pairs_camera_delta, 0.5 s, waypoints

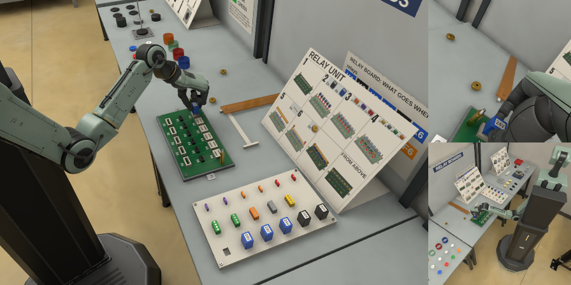R -68 -131 1154, 2 70 71, 94 -25 22, 4, tips 19 40 148, 21 73 150, 8 54 75, -14 51 67. Base. Camera 784, -1 -71 -71

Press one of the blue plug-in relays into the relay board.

position x=+0 y=+14 z=+13 grip=-4 thumb thumb_x=+5 thumb_y=+34 thumb_z=-15 index index_x=+6 index_y=-31 index_z=-14 middle middle_x=+0 middle_y=+0 middle_z=+0 ring ring_x=+0 ring_y=+0 ring_z=+0
